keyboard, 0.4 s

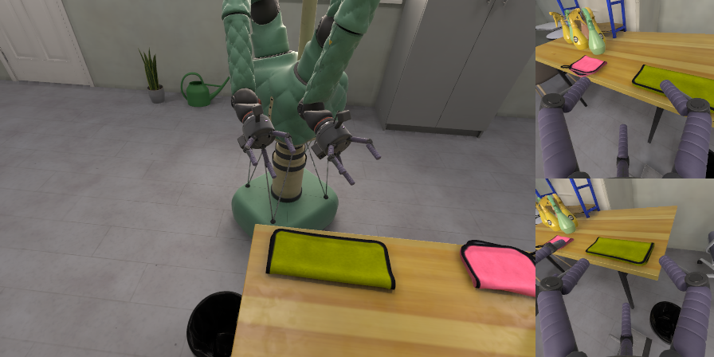R 30 464 574, 36 26 -90, -82 -36 -43, 102. L 238 462 551, 42 25 -87, -80 -35 -49, 102. Camera 1324, 2 66 75, 100 -3 0

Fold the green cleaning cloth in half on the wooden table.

R> a1 r4 w3 i1 L> a1 r5 w4 i1
